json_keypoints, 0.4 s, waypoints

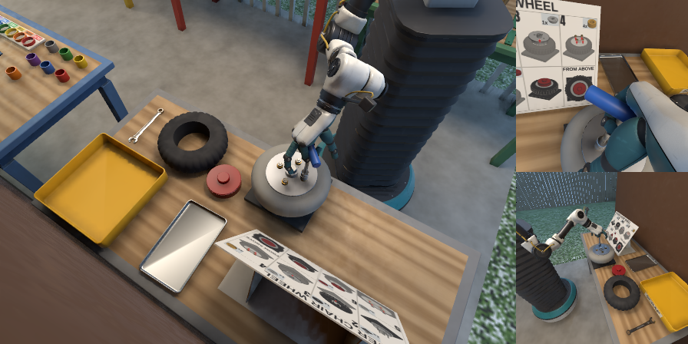R 492 -403 212, 34 17 -93, 44 -90 -1, 68, tips 15 -12 123, 21 35 78, 4 106 125, -8 36 60, -20 35 55. Base. Camera 921 -519 887, -51 -3 -86, -3 100 -1
{"arm": {"points": [451.4, -423.5, 323.6, 472.2, -363.3, 212.8, 511.0, -442.1, 212.1], "thumb": [15.2, -11.9, 122.8], "index": [21.1, 35.4, 77.5], "middle": [3.9, 106.4, 125.2], "ring": [-8.4, 35.7, 59.6], "little": [-20.4, 34.6, 55.1]}, "base": [0.0, 0.0, 0.000]}

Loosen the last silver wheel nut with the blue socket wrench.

{"arm": {"points": [456.5, -434.2, 324.7, 456.3, -370.3, 214.3, 518.7, -430.8, 213.3], "index": [21.0, 32.8, 75.5], "middle": [3.9, 106.6, 125.2], "ring": [-11.8, 39.7, 58.3], "little": [-21.1, 40.2, 55.3]}}
